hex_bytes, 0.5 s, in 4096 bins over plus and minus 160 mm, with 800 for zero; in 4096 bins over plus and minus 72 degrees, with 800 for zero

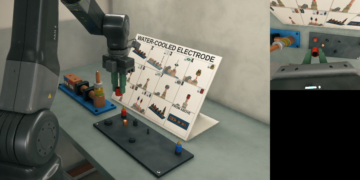R -56 419 908, 0 100 0, 77 0 -64, 23. Base. Camera 555, 0 42 91, 100 0 0

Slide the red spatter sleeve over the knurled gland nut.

8E134453F7FC8078B2FDD800800800
